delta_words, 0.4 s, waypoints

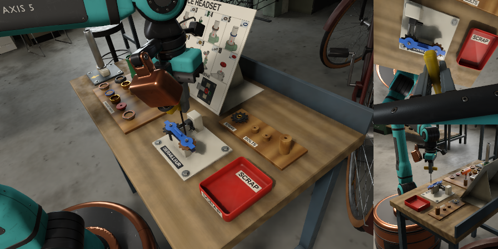R -64 316 447, -1 100 -1, 89 0 -45, 15. Camera 1291, -10 64 76, 99 15 0

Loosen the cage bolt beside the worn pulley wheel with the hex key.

R down 11 near 2 tipaway 0 close 15
